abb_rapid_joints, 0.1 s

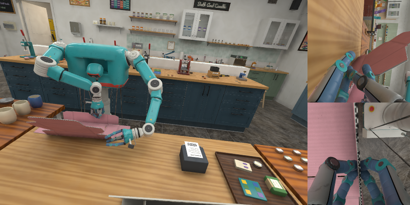R joints 85 3 -99 92 -102 66 156, 278 68 857, 1 0 -100, -68 73 -1, 3, tips 0 -9 119, 7 0 119, 0 8 119, -9 0 119. L joints 51 45 -84 48 10 60 -82, 546 230 886, 28 -94 -20, 72 7 69, 0, tips 0 -18 115, 17 0 130, 0 -24 132, -18 0 131. Torso joints 518. Base. Camera 1120 429 1387, -91 2 -41, -2 100 9
T_ROB_R: MoveAbsJ [84.7,3.4,-99.1,92.3,-101.6,66.3,155.7], vmax, fine, tool0;
T_ROB_R: g_MoveTo 2.9;
T_ROB_R: Set_thumb [0.0,-8.5,118.9];
T_ROB_R: Set_index [7.0,0.0,118.7];
T_ROB_R: Set_middle [0.0,7.8,118.7];
T_ROB_R: Set_ring [-9.1,0.0,119.4];
T_ROB_L: MoveAbsJ [50.7,45.4,-84.1,48.4,9.8,59.9,-82.2], vmax, fine, tool0;
T_ROB_L: g_MoveTo 0.0;
T_ROB_L: Set_thumb [0.0,-17.9,115.0];
T_ROB_L: Set_index [17.3,0.0,130.2];
T_ROB_L: Set_middle [0.0,-24.0,131.7];
T_ROB_L: Set_ring [-17.7,0.0,130.6];
Set_torso [518.4];
Set_base [0.0,0.0,0.0];

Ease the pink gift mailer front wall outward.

T_ROB_R: MoveAbsJ [84.6,3.4,-99.1,92.0,-101.5,66.3,155.4], vmax, fine, tool0;
T_ROB_R: g_MoveTo 0.0;
T_ROB_R: Set_thumb [0.0,1.5,112.7];
T_ROB_R: Set_index [-12.0,2.0,104.7];
T_ROB_R: Set_middle [-1.0,-12.2,104.5];
T_ROB_R: Set_ring [13.8,2.0,101.4];
T_ROB_L: MoveAbsJ [50.7,45.2,-84.1,48.1,9.7,60.0,-82.2], vmax, fine, tool0;
T_ROB_L: g_MoveTo 0.1;
T_ROB_L: Set_thumb [0.0,-21.6,112.0];
T_ROB_L: Set_index [16.8,0.0,129.9];
T_ROB_L: Set_middle [0.0,-20.4,130.8];
T_ROB_L: Set_ring [-17.4,0.0,130.5];
Set_base [-4.8,0.0,0.0];
